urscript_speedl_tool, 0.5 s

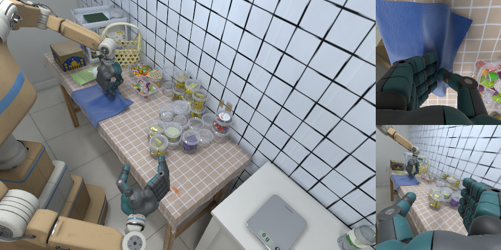R -62 763 468, 2 0 100, 97 -25 -2, 119, tips 0 -74 180, 43 71 184, 14 71 184, -14 71 184, -43 71 184. L -332 915 1097, -1 100 -1, 75 1 66, 0, tips 0 9 175, 43 -15 183, 14 -15 183, -14 -15 183, -43 -15 183. Camera 990, 9 73 68, 99 -13 0

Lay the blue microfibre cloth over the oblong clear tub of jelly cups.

speedl(in_tool([0.000, 0.000, 0.000, 0.00, 0.00, 0.00]), a=5) # right
rq_move(60) # right
set_thumb([0.000, 0.000, 0.000]) # right
set_index([0.000, 0.000, 0.000]) # right
set_middle([0.000, 0.000, 0.000]) # right
set_ring([0.000, 0.000, 0.000]) # right
set_little([0.000, 0.000, 0.000]) # right
speedl(in_tool([-0.048, 0.045, -0.162, -0.21, 0.01, 0.00]), a=5) # left
rq_move(255) # left
set_thumb([0.000, 0.000, 0.000]) # left
set_index([0.000, 0.000, 0.000]) # left
set_middle([0.000, 0.000, 0.000]) # left
set_ring([0.000, 0.000, 0.000]) # left
set_little([0.000, 0.000, 0.000]) # left
